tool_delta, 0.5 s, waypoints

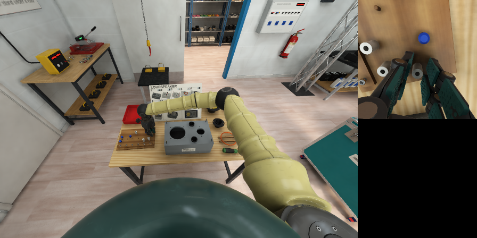R -215 748 536, 0 100 0, 43 0 90, 24. Base. Head -5 48. Camera 783, 0 74 67, 100 0 0

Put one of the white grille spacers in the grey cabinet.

R501500503 E500500
